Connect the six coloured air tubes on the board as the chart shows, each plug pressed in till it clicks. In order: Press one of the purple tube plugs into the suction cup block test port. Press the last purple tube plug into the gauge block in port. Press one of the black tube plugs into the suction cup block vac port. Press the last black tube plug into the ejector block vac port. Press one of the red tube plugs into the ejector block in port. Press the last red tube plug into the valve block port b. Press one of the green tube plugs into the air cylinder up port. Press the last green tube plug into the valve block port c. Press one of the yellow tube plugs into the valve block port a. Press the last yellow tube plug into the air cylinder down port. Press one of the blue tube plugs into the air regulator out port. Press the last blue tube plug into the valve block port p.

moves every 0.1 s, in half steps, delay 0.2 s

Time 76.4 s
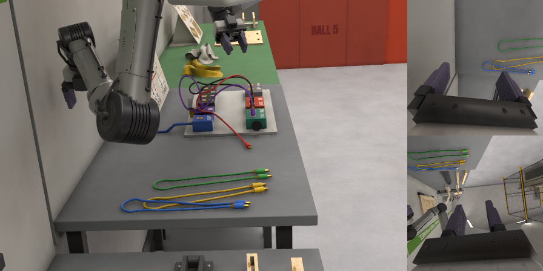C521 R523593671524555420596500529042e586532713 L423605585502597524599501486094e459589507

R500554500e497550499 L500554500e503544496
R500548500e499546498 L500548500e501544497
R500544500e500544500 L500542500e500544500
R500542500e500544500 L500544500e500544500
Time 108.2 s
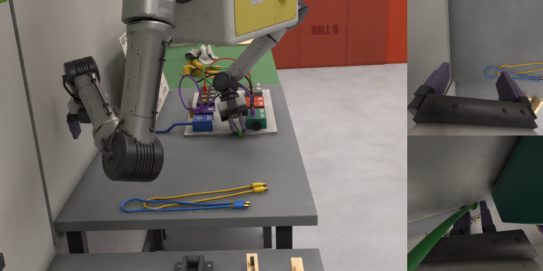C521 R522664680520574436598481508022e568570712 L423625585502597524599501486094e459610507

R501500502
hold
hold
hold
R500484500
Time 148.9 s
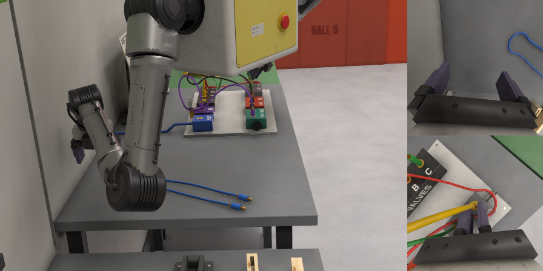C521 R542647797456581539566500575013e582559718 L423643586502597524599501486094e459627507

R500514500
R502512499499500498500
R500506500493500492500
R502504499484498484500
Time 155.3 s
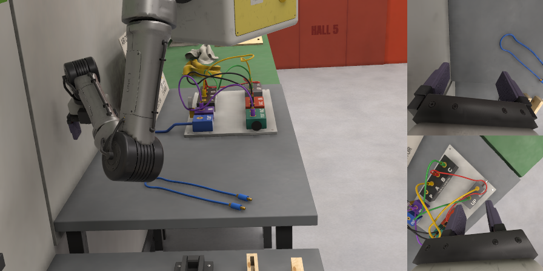C521 R546602793472593524566500575042e593528714 L424625585502597524599501486094e459610507

R498444483498500496500
R492434464496500493500
R487440434492500489500
R482458405488500486500
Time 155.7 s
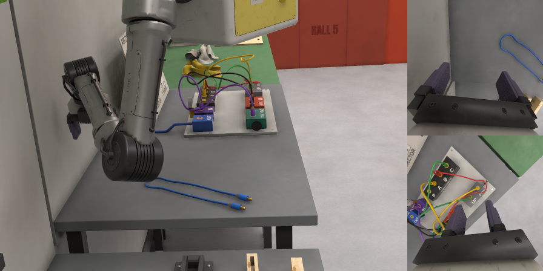C521 R546596792473593524566500575042e596526713 L423625586502597524599501486094e459610507

R480482383484500484500
R476498372481500483500
R475510366481500481500
R474516364482500480500
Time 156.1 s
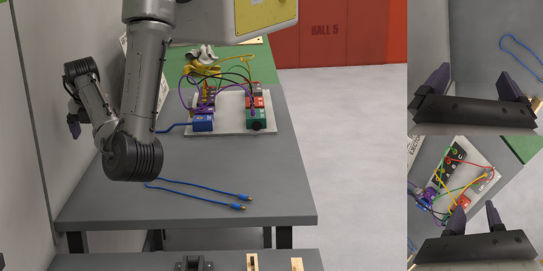C521 R542587771483597516566499575042e606524705 L423625585502597524599501486094e459610507

R476520365482498480500
R476522365481498481500
R475524366481500481500
R475524366481500481500
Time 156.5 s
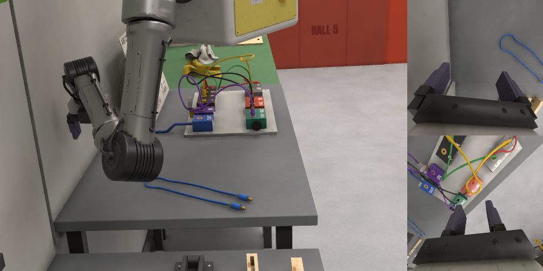C521 R537589743497600504566499575042e608524704 L423625585502597524599501486094e459610507

R475526366481500481500
R475528366481500481500
R475530366481500481500
R476530368481500481500
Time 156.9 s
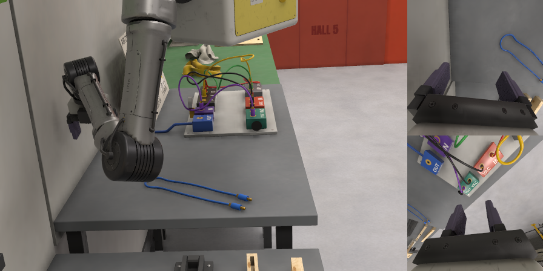C521 R533594720508599494566499575042e606524706 L423625585502597524599501486094e459610507

R476532368481500481500e425526546
R474536368481500481500e408530548
R470538370482500480500e388538550
R469542371481500478500e377550546
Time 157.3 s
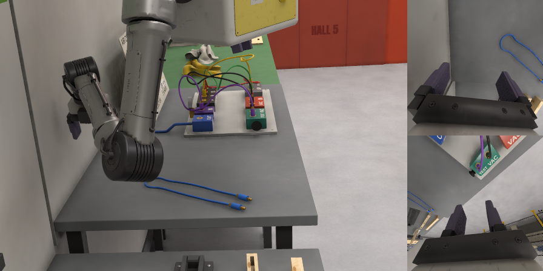C521 R528600693521596482566500575042e594528714 L424625585502597524599501486094e459610507

R470542370480500479500e368562533
R475538370481500481500e371570518
R481536369481500483500e373574505
R483534368483502482500
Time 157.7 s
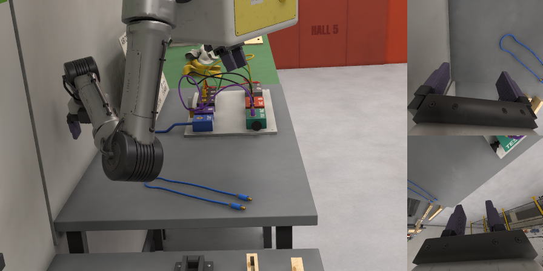C521 R521609664536588469566499575042e563542723 L423625586502597524599501486094e459610507

R483536368482502480500
R481538369481500481500
R479544370481500481500
R478548373482502480500
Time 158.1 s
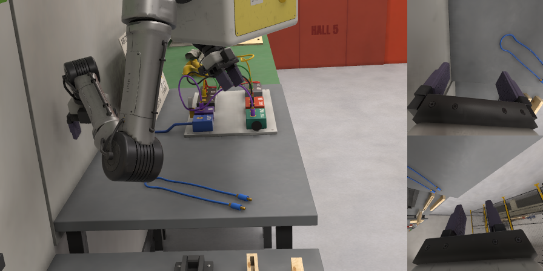C521 R518615641546580461566499575042e544554722 L423625586502597524599501486094e458610507

R478552375482502480500
R477554378483500482500
R478560380484500484500e436582407
R478566384486502487500e447576403
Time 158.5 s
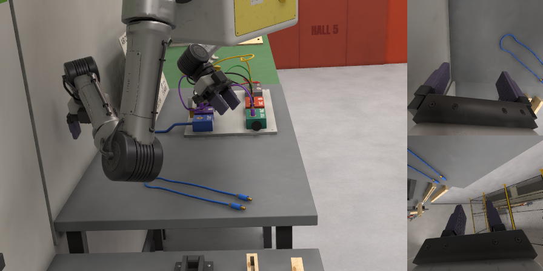C521 R513624616556567452566499575042e524574709 L423625585502597524599501486094e458610507

R480576392490502490500
R481584403492500493500
R484588420
R487586439
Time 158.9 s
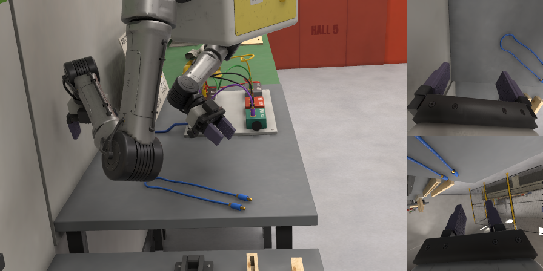C521 R508638592562557446566499575042e513590689 L423625585502597524599501486094e459610507

R492570461
R497550479
R498524492
R499508498
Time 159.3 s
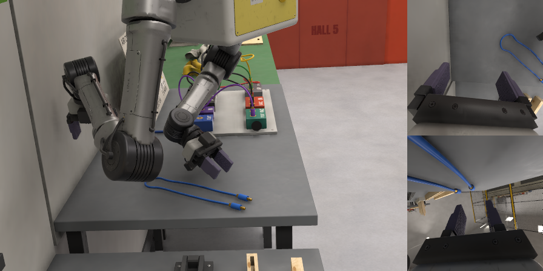C521 R506656578563554445566500575042e510601671 L423625585502597524599501486094e459610507

hold
hold
hold
hold
R501500502
